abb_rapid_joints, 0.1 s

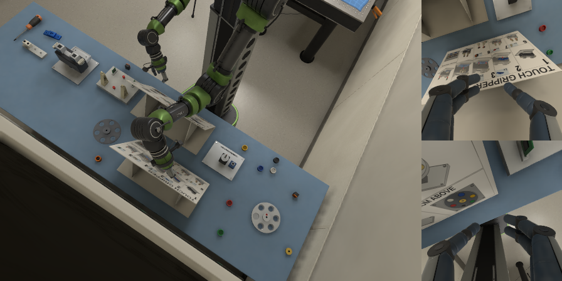R joints -14 -27 111 39 -73 101, 286 -101 91, 0 0 -100, -9 -100 0, 41, tips 0 -29 146, 12 29 146, -12 29 146. L joints 6 27 93 -41 -106 -118, 610 342 336, 0 0 -100, 11 99 0, 40, tips 0 29 145, 12 -28 146, -12 -28 146. Torso joints 816. Base. Camera 734 572 1328, -31 -18 -93, -73 68 11
T_ROB_R: MoveAbsJ [-14.2,-26.7,111.2,39.3,-73.4,101.1], vmax, fine, tool0;
T_ROB_R: g_MoveTo 40.8;
T_ROB_R: Set_thumb [0.0,-29.3,145.6];
T_ROB_R: Set_index [11.5,28.6,146.3];
T_ROB_R: Set_middle [-11.5,28.6,146.3];
T_ROB_L: MoveAbsJ [5.7,27.4,92.8,-40.8,-105.7,-118.4], vmax, fine, tool0;
T_ROB_L: g_MoveTo 40.1;
T_ROB_L: Set_thumb [0.0,29.3,145.1];
T_ROB_L: Set_index [11.5,-27.9,146.4];
T_ROB_L: Set_middle [-11.5,-27.9,146.5];
Set_torso [815.8];
Set_base [0.0,0.0,0.0];

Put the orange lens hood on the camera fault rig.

T_ROB_R: g_MoveTo 40.9;
T_ROB_R: Set_thumb [0.0,-29.9,145.1];
T_ROB_R: Set_index [11.5,28.0,146.5];
T_ROB_R: Set_middle [-11.5,28.0,146.5];
T_ROB_L: MoveAbsJ [5.7,27.3,93.0,-40.8,-105.7,-118.4], vmax, fine, tool0;
T_ROB_L: g_MoveTo 40.7;
T_ROB_L: Set_thumb [0.0,29.6,145.1];
T_ROB_L: Set_index [11.5,-27.8,146.5];
T_ROB_L: Set_middle [-11.5,-27.8,146.5];
Set_base [20.6,-55.6,-5.0];
